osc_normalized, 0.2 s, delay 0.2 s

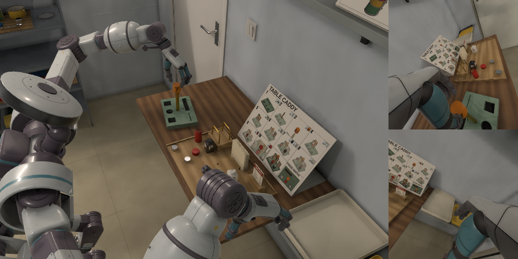R 675 -496 338, 0 0 -100, 100 0 0, 119, tips 21 -13 152, 30 130 154, 6 130 155. L 686 426 215, 1 -1 -100, -68 73 -1, 51, tips 22 -22 153, 33 -94 155, 9 -94 154. Camera 386 -908 1122, 21 71 -67, 96 -28 0

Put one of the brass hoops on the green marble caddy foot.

[-0.001, -0.001, 0.000, 0.000, 0.000, 0.000, -1.00, 0.000, 0.000, 0.000, 0.000, 0.000, 0.000, 0.000, 0.000, 0.000, 0.091, -0.237, 0.052, 0.009, 0.008, 0.220, 0.06, 0.000, 0.000, 0.000, 0.000, 0.000, 0.000, 0.000, 0.000, 0.000]
